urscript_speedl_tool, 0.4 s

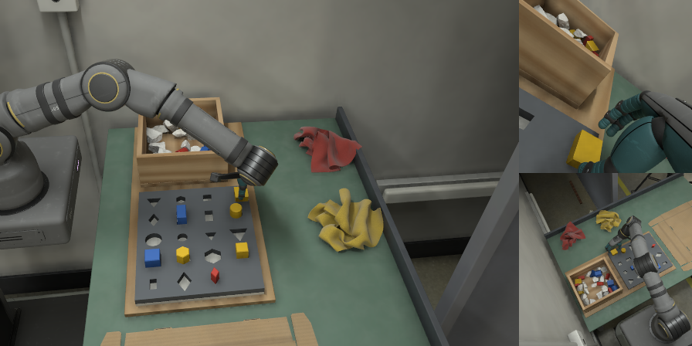R 0 829 860, -12 99 9, 8 -8 99, 43, tips 13 11 104, 18 67 105, 3 67 105. Base. Camera 897, 3 67 74, 100 -5 0

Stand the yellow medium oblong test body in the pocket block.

speedl(in_tool([-0.001, -0.006, 0.000, -0.24, 0.24, 0.56]), a=5)
rq_move(117)
set_thumb([0.000, 0.000, 0.000])
set_index([0.000, 0.000, 0.000])
set_middle([0.000, 0.000, 0.000])
set_base([0.000, 0.000, 0.000])
